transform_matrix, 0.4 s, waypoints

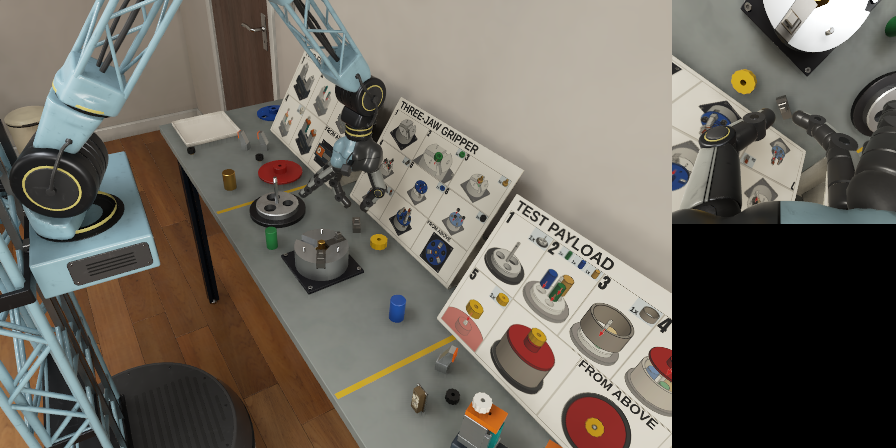R 644 -46 96, -1 -1 -100, -68 74 0, 22, tips 0 -24 176, 30 125 157, 0 22 178, -30 124 157. Camera 157 -909 784, 36 71 -61, 90 -45 0
matrix: -0.737 -0.676 -0.015 0.644 -0.676 0.737 -0.011 -0.046 0.018 0.002 -1.000 0.096; gripper: 0.022; thumb: 0.000 -0.024 0.176; index: 0.030 0.125 0.157; middle: 0.000 0.022 0.178; ring: -0.030 0.124 0.157

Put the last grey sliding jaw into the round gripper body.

matrix: -0.445 -0.895 0.002 0.652 -0.895 0.445 0.004 -0.037 -0.004 0.000 -1.000 0.079; index: 0.030 0.124 0.157
